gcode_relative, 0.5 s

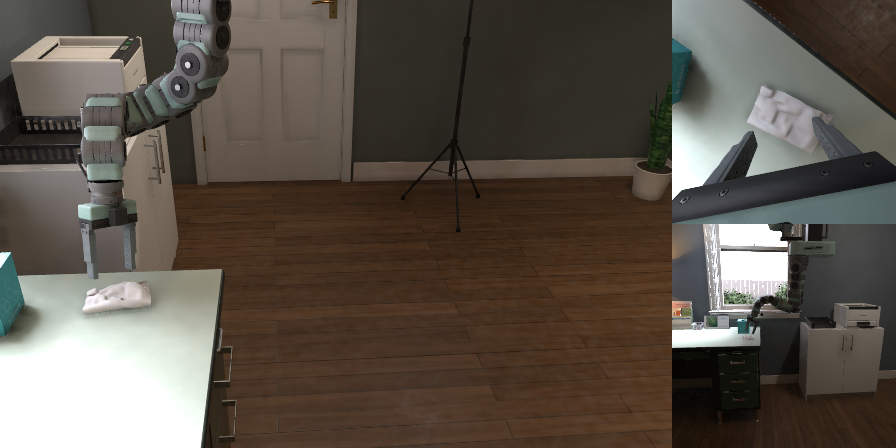R 518 -176 821, 30 0 -95, -74 63 -23, 80. Base. Camera 1656 231 1565, -87 6 -49, 5 100 2

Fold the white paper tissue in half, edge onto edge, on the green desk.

G91 G1 X24.2 Y6.4 Z0.8 A7.6 B9.2 C-29.2 S93.3
